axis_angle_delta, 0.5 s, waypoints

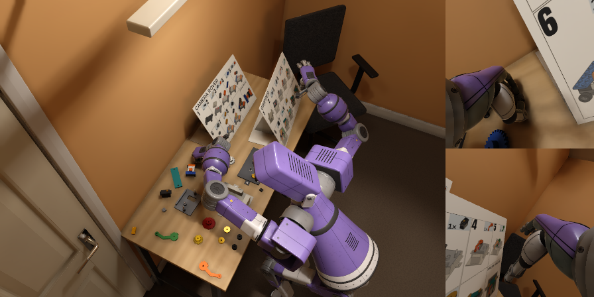R 447 -599 239, 42 -49 -77, 50 -58 64, 96, tips 15 -12 123, 21 106 124, 4 106 125, -13 107 122. L 653 -38 -3, 0 0 -100, -96 -29 0, 11, tips 18 -28 107, 17 -66 108, 7 -43 74, -10 -40 66. Base. Camera -19 699 1495, 34 -47 -82, -82 -57 -2

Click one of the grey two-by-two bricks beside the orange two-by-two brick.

right position: 0.0 0.0 0.0; thumb: 0.0 0.0 0.0; index: 0.0 0.0 0.0; middle: 0.0 0.0 0.0; ring: 0.0 0.0 0.0
left position: 0.0 0.0 -0.2; gripper: 0.4; thumb: 0.0 -0.5 0.0; index: 0.1 0.5 0.0; middle: 0.0 0.0 0.0; ring: 0.0 0.0 0.0
base: 0.0 0.0 0.0
